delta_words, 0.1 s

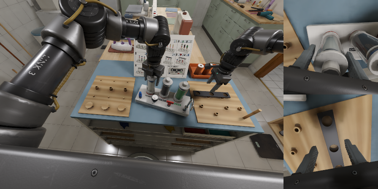R 433 481 422, 0 100 0, 8 0 100, 62. L 59 445 431, 0 100 0, 82 0 -57, 69. Camera 1465, 0 80 60, 100 0 0

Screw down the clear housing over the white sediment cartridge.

R right 0 L right 0 close 40
